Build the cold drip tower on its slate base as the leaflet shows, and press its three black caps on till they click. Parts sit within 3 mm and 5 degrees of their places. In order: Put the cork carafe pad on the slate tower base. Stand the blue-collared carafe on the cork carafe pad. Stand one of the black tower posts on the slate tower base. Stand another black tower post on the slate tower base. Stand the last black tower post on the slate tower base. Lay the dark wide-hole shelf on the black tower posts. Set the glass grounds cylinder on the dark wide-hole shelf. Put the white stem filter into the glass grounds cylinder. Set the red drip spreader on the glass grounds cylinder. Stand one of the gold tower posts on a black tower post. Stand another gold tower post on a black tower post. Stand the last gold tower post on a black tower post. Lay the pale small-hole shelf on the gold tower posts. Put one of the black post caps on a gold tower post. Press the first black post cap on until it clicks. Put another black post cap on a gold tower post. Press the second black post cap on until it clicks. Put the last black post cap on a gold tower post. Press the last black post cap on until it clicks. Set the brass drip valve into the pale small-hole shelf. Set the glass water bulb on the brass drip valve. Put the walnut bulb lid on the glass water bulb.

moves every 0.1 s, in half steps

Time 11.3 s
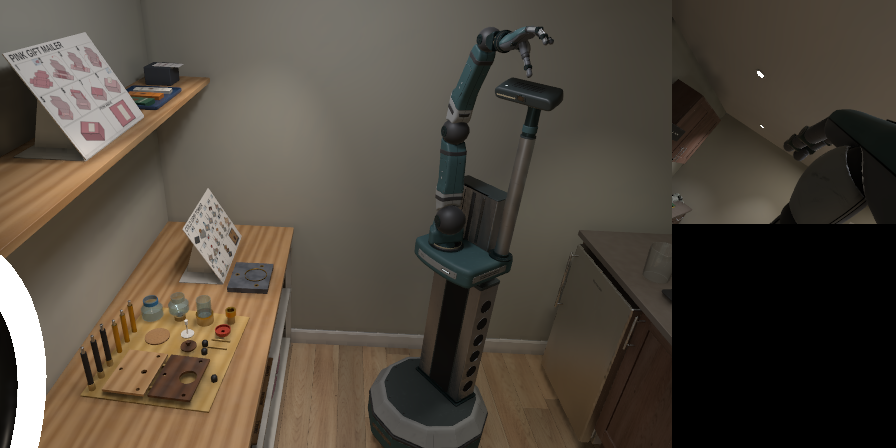C528 R645554609529554421507417445096t515488623i521606624m504606625e617634694

B533501550
B540502560
B546502567
R500500497 B550503573
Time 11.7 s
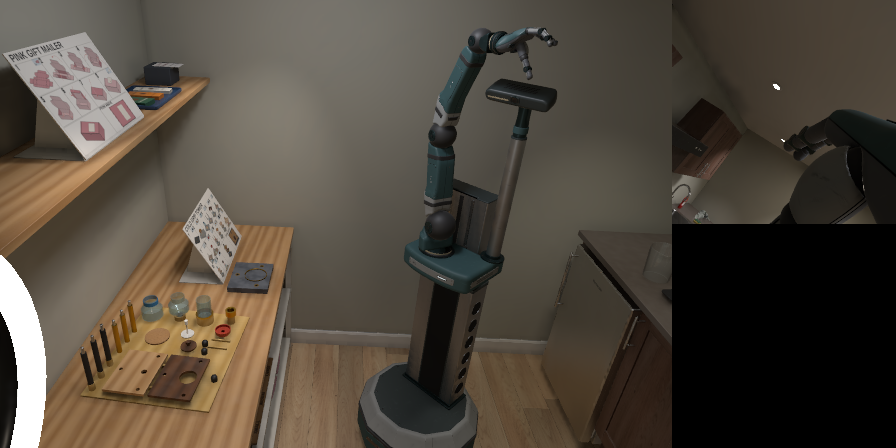C528 R644554601542554427516416447096t515488623i521606624m504606625e603634681

B554504579
B557505583
R500500497500500500500 B558505582
B558505582
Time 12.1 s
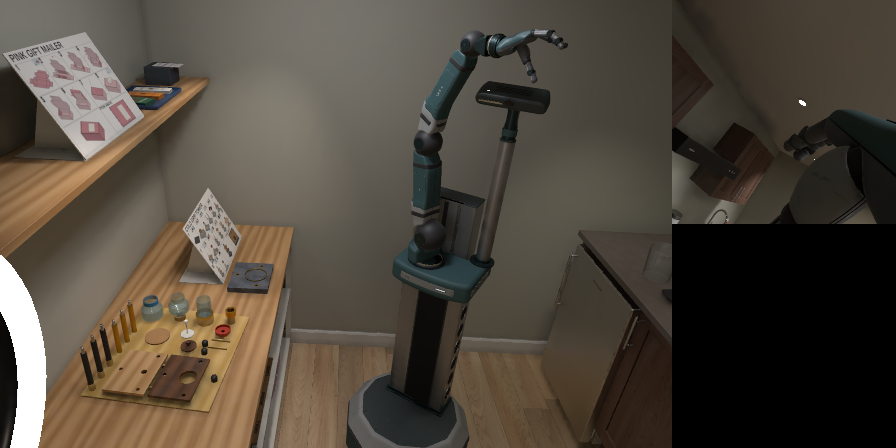C528 R645554590558554439528416453096t515488623i521606624m504606625e587634659

B557505579
B554505576
B550504569
B546504561
